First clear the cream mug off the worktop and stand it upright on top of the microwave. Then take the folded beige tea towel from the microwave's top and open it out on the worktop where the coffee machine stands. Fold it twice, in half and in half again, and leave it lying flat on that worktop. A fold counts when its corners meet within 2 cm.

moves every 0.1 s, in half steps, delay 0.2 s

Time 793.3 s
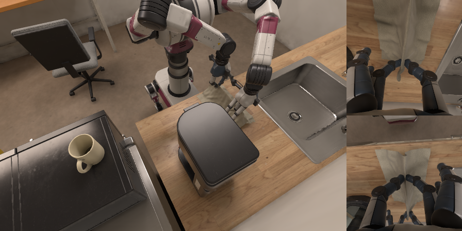C559 R552677401503600493587501549000t500492646i523578645m500509647r477580644e484577394 L575677362501600500586499551000t500508645i523422645m500491647r477422645e589597437

R482444484499502501500e463486499 L476444481500506500500
R474456478 L470454477500504500500
R465472475500502500500 L458472473
R461486476 L457486472e461528473
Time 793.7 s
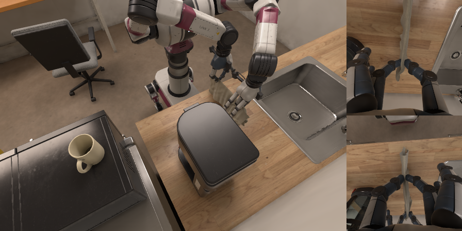C559 R550664398502600493588501548000t500492646i523578645m500509647r477578645e476573395 L572664359501600500588499548000t500508645i523422645m500491647r477422645e585594437

R474494484e473498492 L471496481e475526480
L490500493500500500500
hold
hold
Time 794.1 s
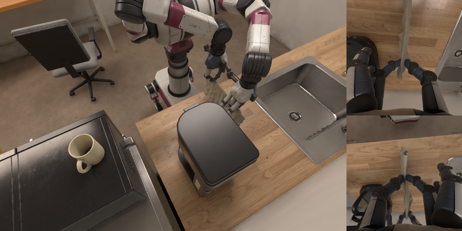C559 R543659394503600493588501547000t500492646i523578645m500509647r477577645e468571393 L564659354501600500588499547000t500508645i523422645m500491647r477422645e577598432

hold
hold
hold
hold
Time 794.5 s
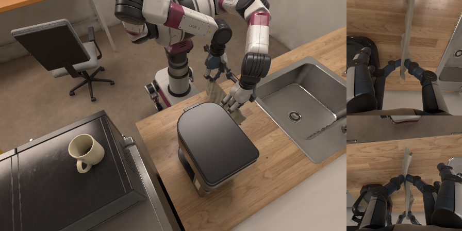C559 R543660394502600493588501547000t500492646i523578645m500509647r477577645e468572393 L564660354501600500588499547000t500508645i523422645m500491647r477422645e577599432

hold
L499498501
hold
hold
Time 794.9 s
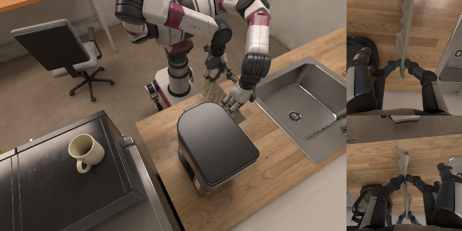C559 R543660394502600493588501547000t500492646i523578645m500509647r477577645e468572393 L564660354501600500588499547000t500508645i523422645m500491647r477422645e577599432

hold
hold
hold
hold
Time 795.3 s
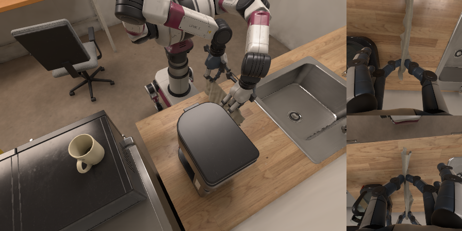C559 R543660394502600493588501547000t500492646i523578645m500509647r477577645e468572393 L564660354501600500588499547000t500508645i523422645m500491647r477422645e577598432

hold
hold
hold
hold
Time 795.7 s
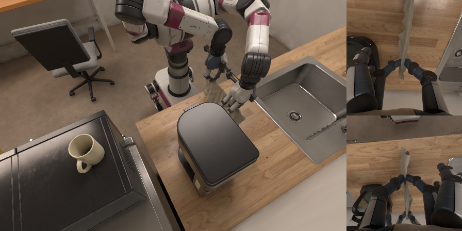C559 R543660394502600493588501547000t500492646i523578645m500509647r477577645e468572393 L564660354501600500588499547000t500508645i523422645m500491647r477422645e577598432

hold
hold
R511520506 L513520507
R525540512 L527540513
